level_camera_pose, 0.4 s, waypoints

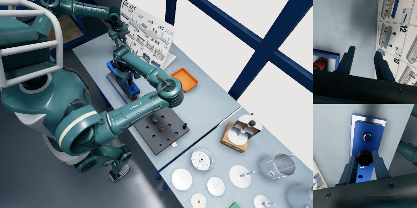R -142 796 566, 0 100 3, -52 3 -85, 30. L -218 840 884, 0 100 0, 80 0 60, 40. Base. Camera 1808, 0 88 48, 100 -1 0
R465699391500600503448503415030 L445710471500600500580500560040 B500500500

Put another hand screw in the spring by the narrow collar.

R465699391500600503448503415043
